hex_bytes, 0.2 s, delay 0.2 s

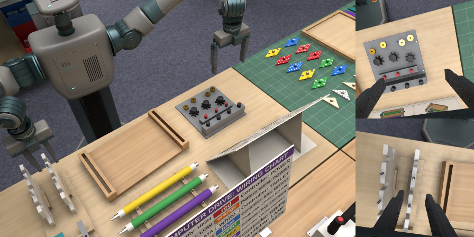R -488 851 550, 0 100 1, 82 -1 58, 46. L 160 816 973, 0 100 0, 87 0 49, 128. Base. Camera 1902, -4 76 65, 100 6 0

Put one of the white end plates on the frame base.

7FC7EB95C800800800AA3800800800800800800000800800800
